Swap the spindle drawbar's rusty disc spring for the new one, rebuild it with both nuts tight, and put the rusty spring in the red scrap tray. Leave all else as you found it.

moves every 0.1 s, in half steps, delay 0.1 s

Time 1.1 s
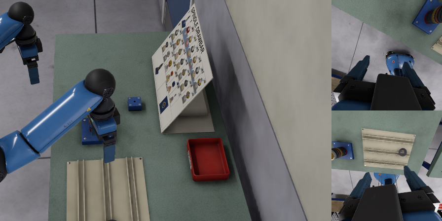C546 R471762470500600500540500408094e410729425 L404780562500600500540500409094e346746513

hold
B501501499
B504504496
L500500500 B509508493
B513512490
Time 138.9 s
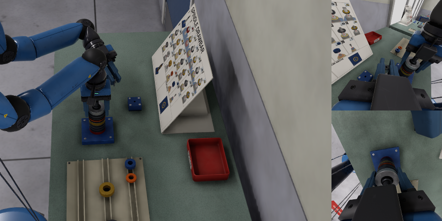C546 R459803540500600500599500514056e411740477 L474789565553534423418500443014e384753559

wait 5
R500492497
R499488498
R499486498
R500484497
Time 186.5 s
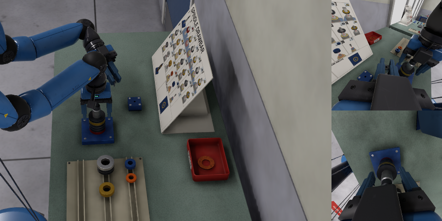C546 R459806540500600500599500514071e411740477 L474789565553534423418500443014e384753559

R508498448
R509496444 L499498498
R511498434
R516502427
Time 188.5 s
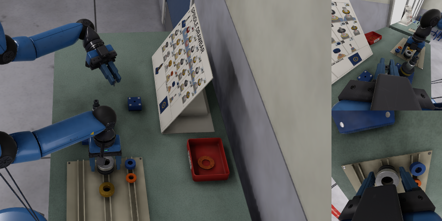C546 R469824499500600500599500514071e405751454 L474789565553534423418500443014e384753558

hold
hold
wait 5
R500498497
R502496496500500500460
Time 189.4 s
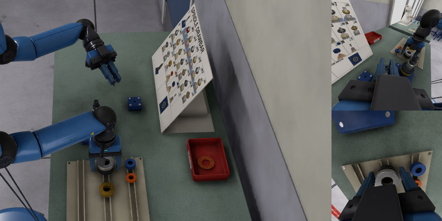C546 R470824499500600500599500514071e406750454 L474789565553534423418500443014e384753558

R500498497500500500460
R499500498500500500460
hold
hold
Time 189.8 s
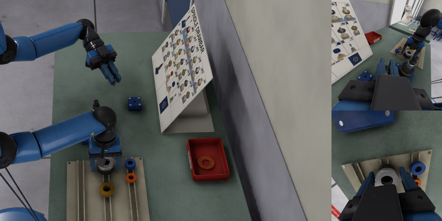C546 R470824499500600500599500514065e405751454 L474789565553534423418500443014e384753558

R500500500500500500460
R500500500500500500490
R500500500500500500490
R500500500500500500490
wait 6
R500498500
R499496498
R499492498
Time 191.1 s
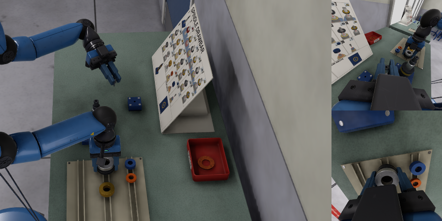C546 R470824499500600500599500514056e405751454 L474789565553534423418500443014e384753558

R500488500
R500484500
R499484498
R499486498
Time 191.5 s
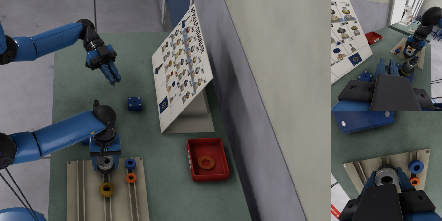C546 R470822498500600500599500514056e405751453 L474789565553534423418500443014e384753558

hold
hold
hold
R500480500
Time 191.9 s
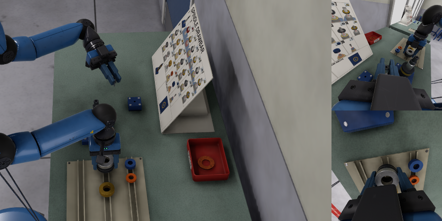C546 R470821498500600500599500514056e405751453 L474789565553534423418500443014e384753558

R500464500
R498458501
R498456501
R497454505
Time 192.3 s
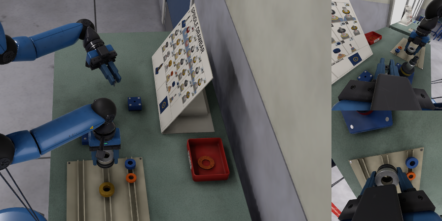C546 R470814499500600500599500514056e404751453 L474789565553534422418500443014e384753558

R496450511
R494446521
R492442531
R490438538
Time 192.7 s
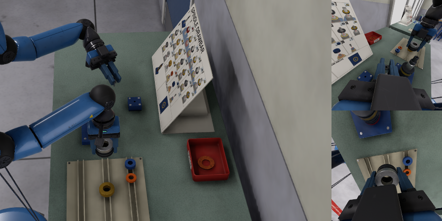C546 R469803502500600500599500514056e405751454 L474789565553534423418500443014e384753558

R487438543
R485442550
R484450551
R487460552
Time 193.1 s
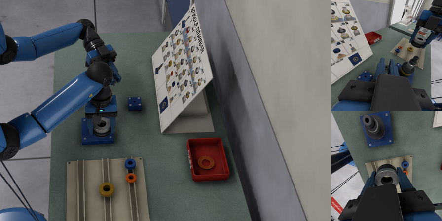C546 R466790512500600500599500514056e407749460 L474789565553534423418500443014e384753558

R487470552
R485480553
R487486554
R488488553
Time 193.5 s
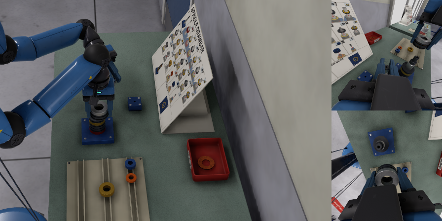C546 R464785522500600500599500513056e410745467 L474789565553534423418500443014e384753558

R488490553
R488490547
R489494542
R488504535
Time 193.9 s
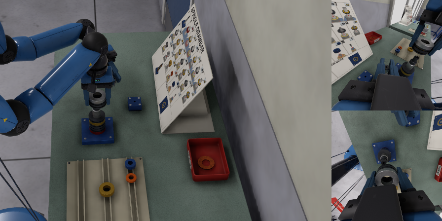C546 R461784535500600500599500514056e411741474 L474789565553534423418500443014e384753558

R490514528
R493520514
R498520504
R499520498
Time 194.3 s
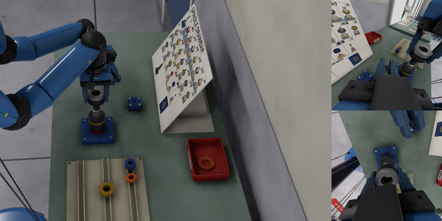C546 R459788540500600500599500514056e411740477 L474789565553534423418500443014e384753558

R500520497
R500518500
R498514501
R498510501
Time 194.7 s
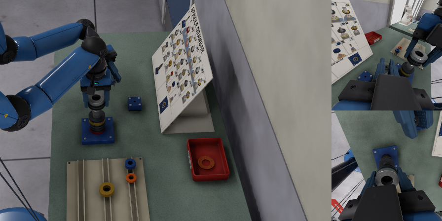C546 R460792540499600500599501514056e411740477 L474789565553534423418500443014e384753558

R499506498
R499502498
hold
hold
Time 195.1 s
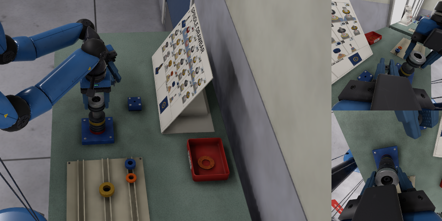C546 R459795540500600500599500514056e411740477 L474789565553534423418500443014e384753558

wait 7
R499498498
R499500496
R499502496
R499504498
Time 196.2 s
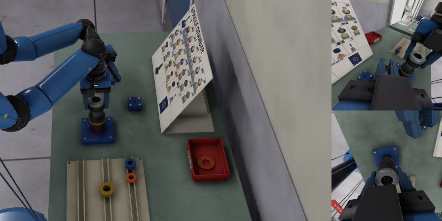C546 R459795540500600500599500514056e411740477 L474789565553534423418500443014e384753558

R500504500
R500502500
R500502500
R500502500
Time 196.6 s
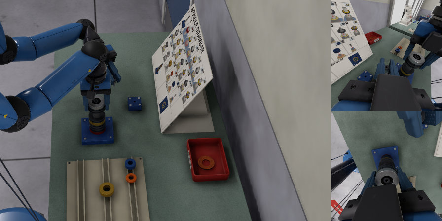C546 R459796540500600500599500514056e411740477 L474789565553534423418500443014e384753558

R499502498
R499502498
R497504500
R499506498
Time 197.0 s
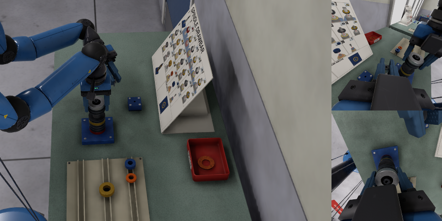C546 R459797540500600500599500514056e411740476 L474789565553534423418500443014e384753558

R502506499
R502504499
R499504498
R499504498
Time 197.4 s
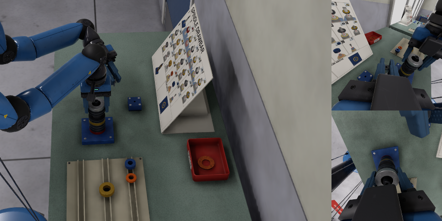C546 R459799540499600500599501514056e411740477 L474789565553534423418500443014e384753558

hold
hold
hold
R500500500
R500504500
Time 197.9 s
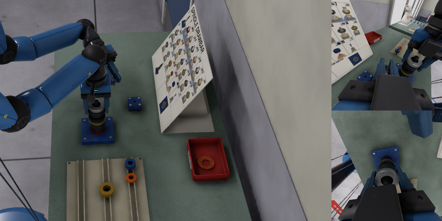C546 R459800540500600500599500514056e411740477 L474789565553534423418500443014e384753558

R500504500
R499504498
R499504498
R500504500
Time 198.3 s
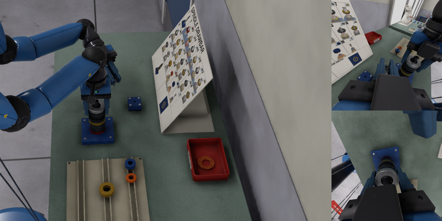C546 R459802540500600500599500514056e411740477 L474789565553534423418500443014e384753558

R502504499
R502502499
R500502497
R500502497
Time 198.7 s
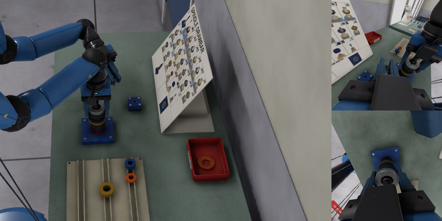C546 R459803540499600500599501514056e411740477 L474789565553534423418500443014e384753558

R500504497
hold
R500500497
R500500497
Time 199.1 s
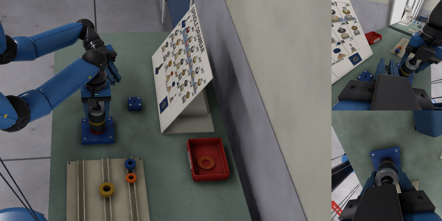C546 R459804540500600500599500514056e411740477 L474789565553534423418500443014e384753558

R500500497
R500500497
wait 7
R502502499500500500514
R502502499500500500512
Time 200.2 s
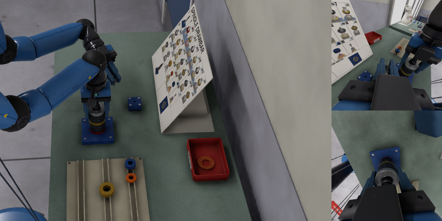C546 R459805540500600500599500514056e411740477 L474789565553534423418500443014e384753558

hold
hold
hold
hold
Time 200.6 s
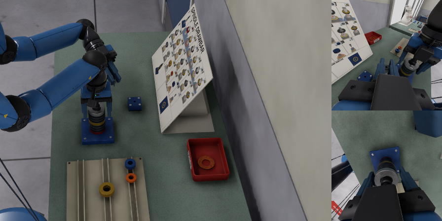C546 R460805540500600500599500514068e411740477 L474789565553534423418500443014e384753558

hold
hold
hold
hold
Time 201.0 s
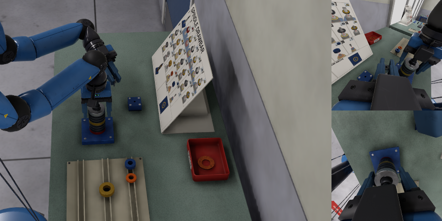C546 R460805540500600500599500514068e411740477 L474789565553534423418500443014e384753558

R503498476
R506498452
R507498435
R509498428
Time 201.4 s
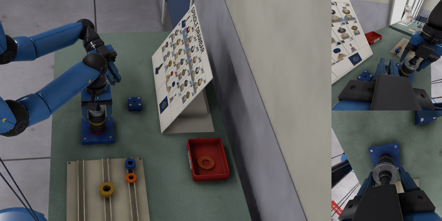C546 R460805535500600500599500514068e410743473 L474789565553534422418500443014e384753558

R511502421
R514504416500500500494
R519506409
R525510404
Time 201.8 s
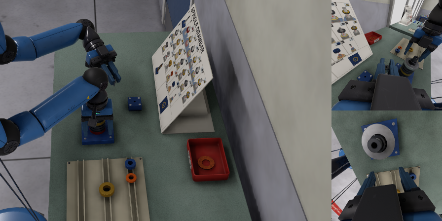C546 R463805517500600501599500514068e406749461 L474788565553534423418500443014e384753558

R525514401497500500504
R525516404
R523518411
R521522421
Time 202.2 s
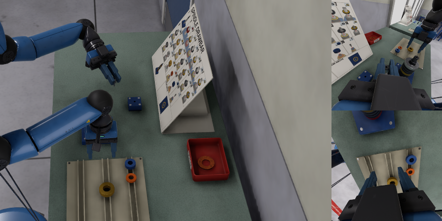C546 R468808496499600500599500514062e402752451 L474789565553534423418500443014e384753558

R516524436
R512524447
R510532457
R506542468500500500500
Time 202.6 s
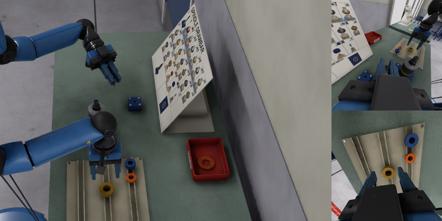C546 R471813481500600500599500514062e400753446 L474788565553534423418500443014e384753558

R503536482
R500526494
R500518500
R500514500
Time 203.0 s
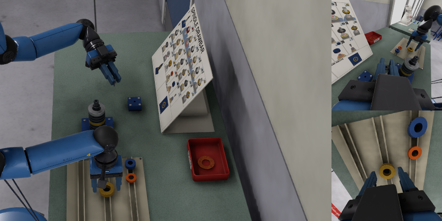C546 R472821476499600500599501514062e400754444 L474789565553534423418500443014e384753558

R500510500
R500506500
hold
hold
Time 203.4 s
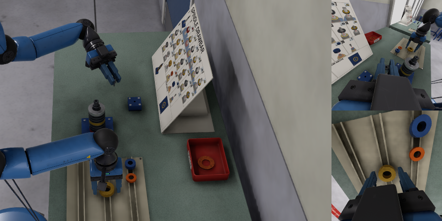C546 R472823476499600500599501514062e400754445 L474789565553534423418500443014e384753558

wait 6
R500500500500500500460
R500500500500500500460
R500500500500500500460
hold
R500500500500500500460
